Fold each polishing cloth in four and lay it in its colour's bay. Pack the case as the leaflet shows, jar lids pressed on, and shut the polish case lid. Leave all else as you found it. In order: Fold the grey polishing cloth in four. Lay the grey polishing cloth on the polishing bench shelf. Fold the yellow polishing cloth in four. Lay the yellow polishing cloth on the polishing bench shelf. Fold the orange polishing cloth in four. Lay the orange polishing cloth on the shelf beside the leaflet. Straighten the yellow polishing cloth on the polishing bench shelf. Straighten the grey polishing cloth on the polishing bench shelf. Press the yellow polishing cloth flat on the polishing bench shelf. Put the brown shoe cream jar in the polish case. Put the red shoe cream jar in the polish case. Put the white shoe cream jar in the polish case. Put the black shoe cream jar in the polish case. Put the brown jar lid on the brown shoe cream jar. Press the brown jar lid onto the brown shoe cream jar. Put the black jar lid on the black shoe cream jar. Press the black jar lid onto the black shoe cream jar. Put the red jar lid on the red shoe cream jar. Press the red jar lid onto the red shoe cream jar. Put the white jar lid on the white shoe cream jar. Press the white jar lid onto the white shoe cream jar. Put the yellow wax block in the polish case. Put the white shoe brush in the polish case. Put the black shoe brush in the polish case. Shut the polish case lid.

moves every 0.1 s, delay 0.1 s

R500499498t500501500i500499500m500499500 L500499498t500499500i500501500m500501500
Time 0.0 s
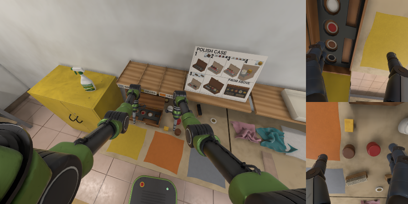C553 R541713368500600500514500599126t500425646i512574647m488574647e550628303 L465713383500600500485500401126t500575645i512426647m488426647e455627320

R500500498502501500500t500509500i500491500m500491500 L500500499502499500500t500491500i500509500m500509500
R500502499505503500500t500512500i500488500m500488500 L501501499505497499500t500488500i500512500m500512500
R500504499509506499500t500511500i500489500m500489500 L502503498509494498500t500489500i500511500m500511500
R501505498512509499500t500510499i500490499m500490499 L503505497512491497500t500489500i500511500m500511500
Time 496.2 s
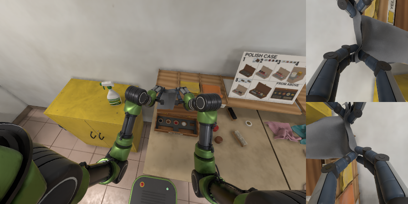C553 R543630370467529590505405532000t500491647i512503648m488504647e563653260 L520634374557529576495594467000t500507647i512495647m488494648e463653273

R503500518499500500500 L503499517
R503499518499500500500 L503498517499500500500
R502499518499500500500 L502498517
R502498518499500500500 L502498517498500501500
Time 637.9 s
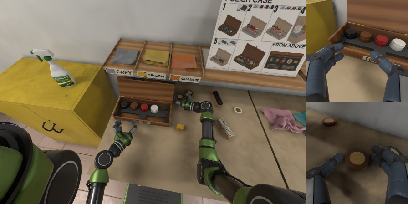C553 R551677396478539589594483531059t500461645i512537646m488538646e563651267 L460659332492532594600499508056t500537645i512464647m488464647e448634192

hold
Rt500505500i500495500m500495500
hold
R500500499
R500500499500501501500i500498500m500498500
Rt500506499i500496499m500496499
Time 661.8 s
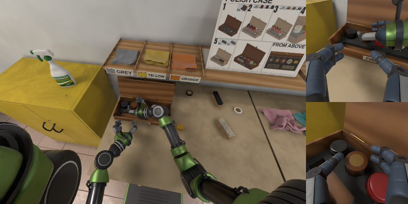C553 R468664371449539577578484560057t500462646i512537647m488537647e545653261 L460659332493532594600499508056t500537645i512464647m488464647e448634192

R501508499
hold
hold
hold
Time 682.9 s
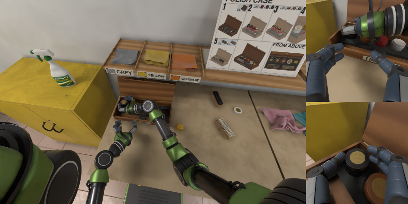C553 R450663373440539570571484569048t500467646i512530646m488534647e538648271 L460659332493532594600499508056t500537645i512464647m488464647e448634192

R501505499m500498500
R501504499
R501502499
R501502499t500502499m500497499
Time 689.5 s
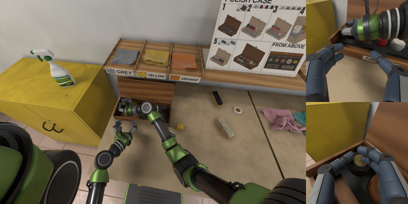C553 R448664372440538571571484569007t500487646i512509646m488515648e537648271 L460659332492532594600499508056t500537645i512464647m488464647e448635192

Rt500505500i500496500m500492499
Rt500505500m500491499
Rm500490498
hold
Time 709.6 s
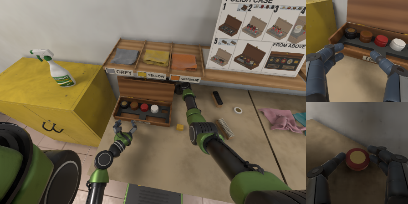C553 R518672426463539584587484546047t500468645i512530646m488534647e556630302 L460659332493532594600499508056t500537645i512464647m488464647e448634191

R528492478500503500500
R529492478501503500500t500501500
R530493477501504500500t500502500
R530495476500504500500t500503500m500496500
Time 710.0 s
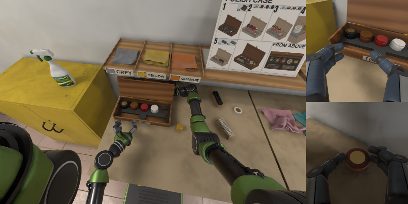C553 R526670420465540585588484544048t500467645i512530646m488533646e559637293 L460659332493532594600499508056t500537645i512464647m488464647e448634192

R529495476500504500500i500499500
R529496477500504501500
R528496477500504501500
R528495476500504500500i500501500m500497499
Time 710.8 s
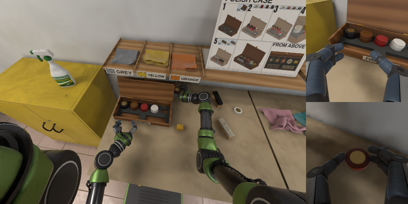C553 R546667404473539588592484535048t500467645i512531646m488533646e563647276 L460659332493532594600499508056t500537645i512464647m488464647e448634192

R515495467500504500500t500505500i500497500m500494500
R514494467500504500500t500506499m500494499
R513494467500503500500t500504499i500498500m500495499
R513493467500503500500t500503499i500501500
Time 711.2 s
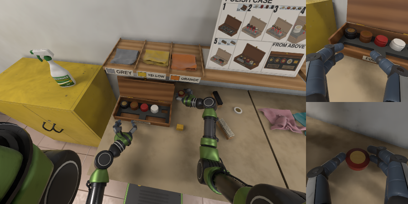C553 R551665394477539589594484531046t500468646i512529646m488533647e563651267 L460659332493532594600499508056t500537645i512464647m488464647e448634192

R511493466t500501500m500496499
R507493466501502500500
R501492466
R497491466500500500500i500501500m500497500
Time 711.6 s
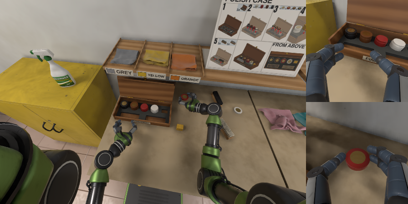C553 R555663384480539590595484528047t500467645i512529646m488534647e562654257 L460659332493532594600500508056t500537645i512464647m488464647e448634192

R492491467500498500500
R489491467500497500500t500501500i500501500
R486491468500497500500
R484492469500497500500
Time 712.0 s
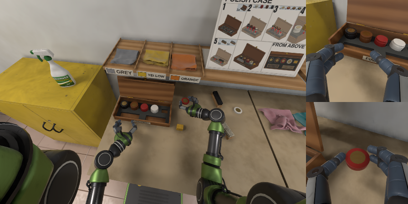C553 R553661373479539590594484529048t500467646i512530646m488534647e559656248 L460659332492532594600499508056t500537645i512464647m488464647e448634192

R481493472500496500500
R478494476500496500500
R474494481500495500500
R471496487500495500500
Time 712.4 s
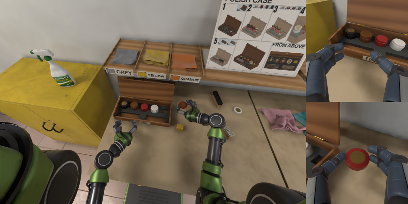C553 R548658364475539589593484533048t500467646i512530646m488533647e557656240 L460659332492532594600499508056t500537645i512464647m488464647e448635192

R468497491500494500500
R466498493500494500500
R464499494500494500500
R464499495500494500500
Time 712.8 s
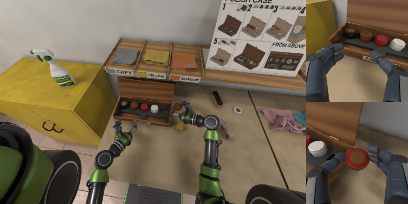C553 R538657361471539587591484538048t500467646i512530646m488533647e556656237 L460659332492532594600499508056t500537645i512464647m488464647e448634192

R464499496501494500500
R464499496501494501500
R464500497500494501500
R463500499500494500500
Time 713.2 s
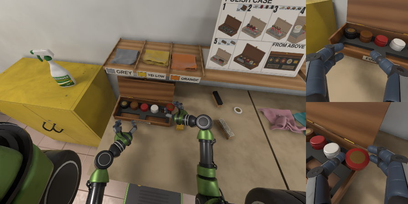C553 R528657359466539585589484543048t500467646i512530646m488533647e556656237 L460659332492532594600499508056t500537645i512464647m488464647e448634192

R463500502500495500500
R462500505500495500500
R463500507500494500500
R464501508500494500500
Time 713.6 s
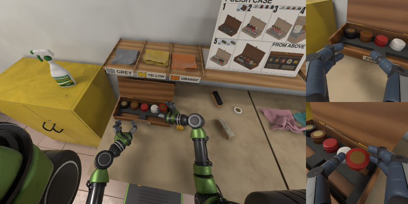C553 R514658359460539583586484549048t500467646i512530646m488533647e556656239 L460659332492532594600499508056t500537645i512464647m488464647e448634192

R464502508500494500500
R464502508500495500500
R465502508500495500500
R466503508500495500500
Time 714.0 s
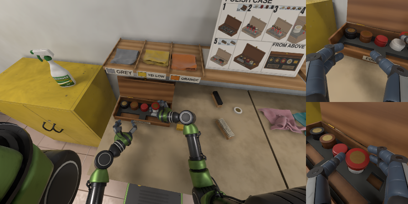C553 R502658362455539580583484554048t500467646i512530646m488533647e555656245 L460659332492532594600499508056t500537645i512464647m488464647e448634192

R467504509500495500500
R467507510500495501500
R471509510500495501500
R477508508500496500500
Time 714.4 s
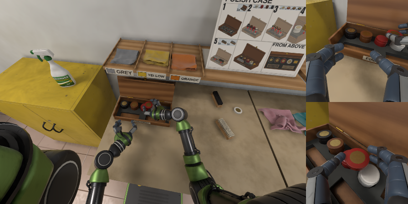C553 R491660365451539578580484558048t500467646i512530646m488533647e553655251 L460659332492532594600499508056t500537645i512464647m488464647e448634192

R486506506500497500500
R492503503
hold
hold
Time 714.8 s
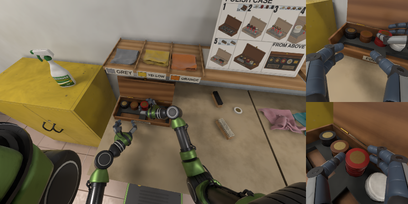C553 R485662368448539576577484561048t500467646i512530646m488533647e551655255 L460659332492532594600499508056t500537645i512464647m488464647e448634192

hold
R501502499
R501504499
R502507499
R502507499
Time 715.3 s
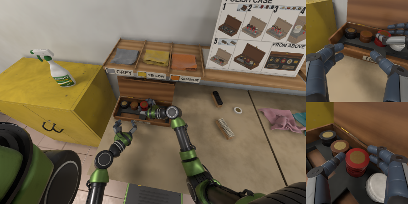C553 R485663368448539576577484561048t500467646i512530646m488533647e551655255 L460659332492532594600499508056t500537645i512464647m488464647e448634192

R501506499
R501504499
R500503498
R500503498
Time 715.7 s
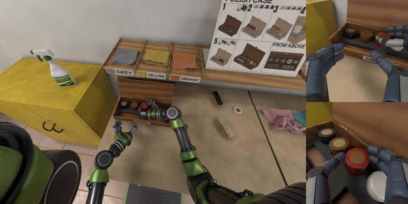C553 R485665368448539576577484561048t500467646i512530646m488533647e551655255 L460659332492532594600499508056t500537645i512464647m488464647e448634192

R500504499
R501504499
R501504500
R501504500
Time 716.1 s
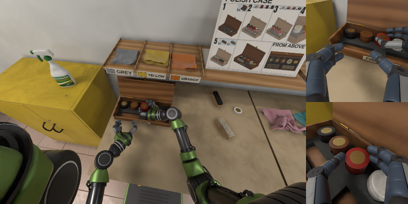C553 R485666367448539576577484562048t500467646i512530646m488533647e552655254 L460659332493532594600499508056t500537645i512464647m488464647e448634192

hold
R500502499
R500502499
Rt500502499
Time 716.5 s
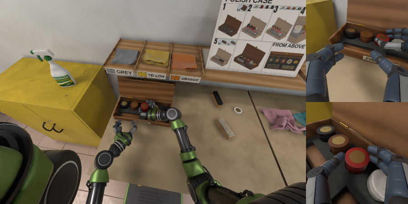C553 R485667368448539576577484561048t500466646i512530646m488533647e552655254 L460659332493532594600499508056t500537645i512464647m488464647e448634192

hold
hold
Rt500502500m500498500
Rt500501500m500499500
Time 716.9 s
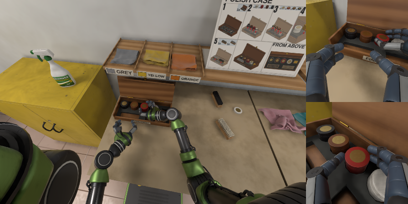C553 R485668368448539576577484561048t500467645i512530646m488533647e552655254 L460659332492532594600499508056t500537645i512464647m488464647e448635192

Rt500499500i500501500m500501500
Rt500497500i500503500m500502500
Rt500496500i500504500m500504500
Rt500496500i500504500
Rt500498500i500504500m500502500
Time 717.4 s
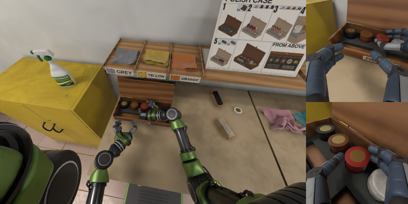C553 R485668367448539576577484561051t500465645i512532646m488534647e552655254 L460659332493532594600499508056t500537645i512464647m488464647e448634192

hold
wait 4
R500496499
R500492499
R500489499
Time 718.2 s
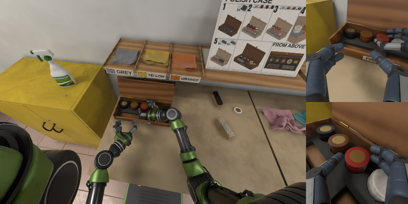C553 R485667367448539576577484561057t500462645i512536646m488537647e552655254 L460659332493532594600499508056t500537645i512464647m488464647e448634192

R501488499
R501488499
R501489499
R500492499
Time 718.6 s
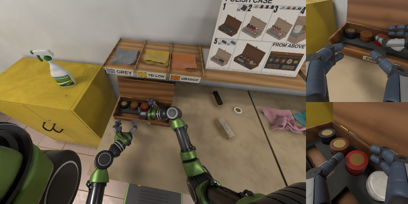C553 R485664367448539576577484561057t500462645i512536646m488537647e552655254 L460659332492532594600499508056t500537645i512464647m488464647e448634192

hold
hold
hold
R499499499t500504500i500496500m500496499
R498499499t500505500i500495500m500495499
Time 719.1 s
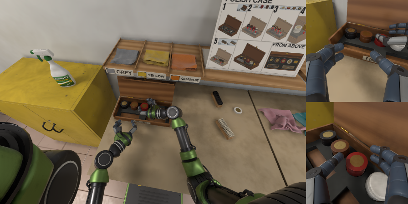C553 R485662367448539576577484561057t500462645i512536646m488537647e551655255 L460659332493532594600499508056t500537645i512464647m488464647e448634192

R497500498m500495500
R496500497t500505500i500495500m500495500
R496500496t500505500i500495500m500496500
R495499496t500505500m500495500
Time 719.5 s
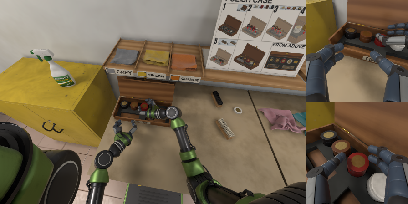C553 R484662367448539576577484561046t500468645i512531646m488531646e551655255 L460659332492532594600499508056t500537645i512464647m488464647e448634192

R496499496t500505500i500495500m500495500
R497500497t500505500i500495500m500495500
R498501498t500505500m500495500
R499502500t500505500i500496500m500495500
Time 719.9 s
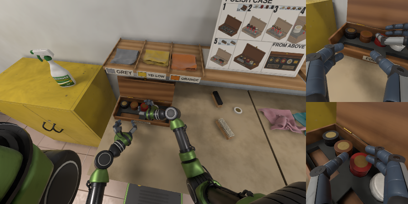C553 R483662366448539576577484561034t500474645i512525646m488526646e551655254 L460659332492532594600499508056t500537645i512464647m488464647e448634192

R499503500t500505500i500496500m500495500
R500504500t500505500i500496500m500495500
R500504499t500505500i500496500m500495500
R500505499t500505500i500496500m500496500
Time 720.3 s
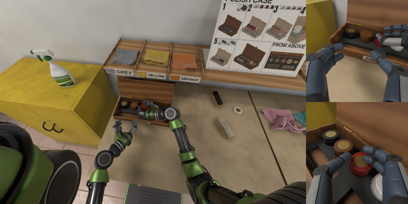C553 R483664366448539576577484561023t500480645i512521646m488520646e551655254 L460659332492532594600499508056t500537645i512464647m488464647e448634192

R500505499t500505500i500496500m500495500
R500506499t500505500i500496500m500495500
R500507499t500505500i500496500m500495500
R500507499t500505500i500496500m500494499
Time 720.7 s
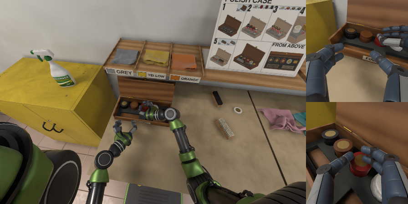C553 R483664367448538576577484561015t500486645i512516646m488519647e551655254 L460659332492532594600499508056t500537645i512464647m488464647e448635192

R500507499t500505500i500496500m500493499
R500507499t500505500i500496500
Rt500505500i500496500
Rt500504500i500496500m500493499
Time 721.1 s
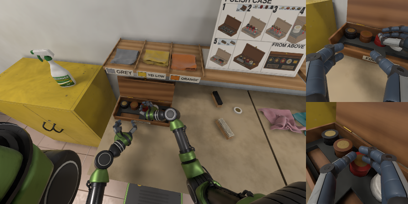C553 R483664367448538577577483561006t500491645i512512646m488518647e551655254 L460659332492532594600499508056t500537645i512464647m488464647e448635192

Ri500495500
Ri500495500m500493499
Ri500495500
Rm500492499
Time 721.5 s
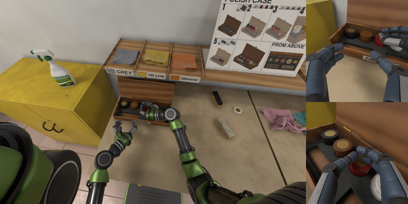C553 R483664367448538577577483561001t500495645i512507647m488517648e551655254 L460659332492532594600499508056t500537645i512464647m488464647e448635192

hold
R499504499i500499500m500497499
R499501500t500505498i500496498m500493497
R499497500t500510495i500492496m500489495
R499495500t500515492i500488494m500484494
R499494499i500488494
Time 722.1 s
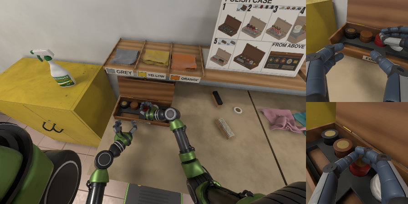C553 R483664367448538576577483561000t500496645i512505646m488517648e551655254 L460659332492532594600499508056t500537645i512464647m488464647e448635192

R500495499
hold
hold
hold
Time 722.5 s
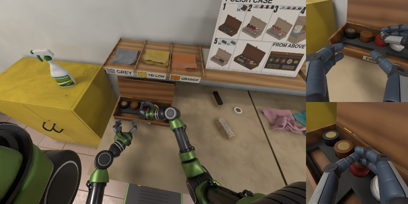C553 R483663366448539576577484561000t500500643i512504646m488507644e551655254 L460659332493532594600499508056t500537645i512464647m488464647e448634192

R501500500i500489495m500495498
R502500501t500499498i500499498m500503500
R504500501t500478502i500518501m500518502
R505500502t500468503i500526501m500527503
R506501502t500472503m500527502
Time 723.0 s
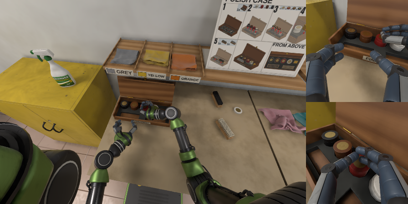C553 R483663367448539576577484561000t500496643i512506645m488510644e551655254 L460659332493532594600499508056t500537645i512464647m488464647e448634192

R505501502t500478501i500522500
R504501502i500513500
R503501502m500503500
R503503501
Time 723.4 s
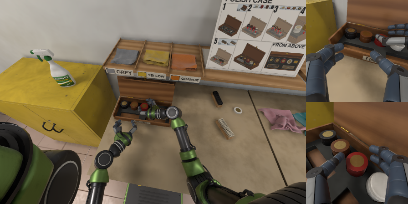C553 R485663368448539576577484562055t500463646i512535647m488537646e551655255 L460659332493532594600499508056t500537645i512464647m488464647e448634192

R502505500
R501507500
R500508499
R500508499
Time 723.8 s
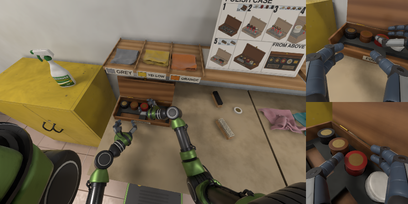C553 R485665368448539576577484561058t500462646i512537647m488537647e551655255 L460659332492532594600499508056t500537645i512464647m488464647e448634192

R500507499
R500505499
hold
hold
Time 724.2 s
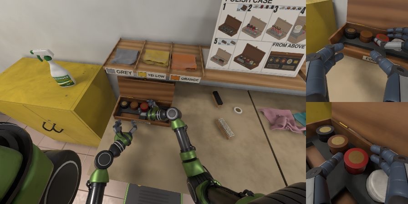C553 R485667368448539576577484562058t500462646i512537647m488537647e552655255 L460659332492532594600499508056t500537645i512464647m488464647e448634192

hold
R500500499t500504500i500496500m500496500
R500501498t500505500i500495500m500495500
Rt500501500i500499500m500499500
R500501498t500504499i500497499m500498499
